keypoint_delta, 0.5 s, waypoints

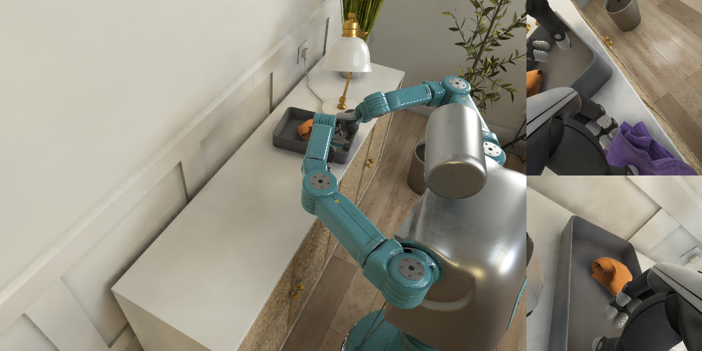R 283 954 1122, 0 100 0, -55 0 84, 23, tips 15 28 124, 21 66 126, 4 66 125. L 207 1009 996, -16 92 -37, -37 -40 -84, 32, tips 15 -23 124, 21 -70 125, 4 -70 125. Base. Camera 1063, 0 72 70, 100 0 0

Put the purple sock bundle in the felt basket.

R489500480508500495491500505t500496500i500504500m500504500 L480444467526525539517504539t500499500i500500500m500500500
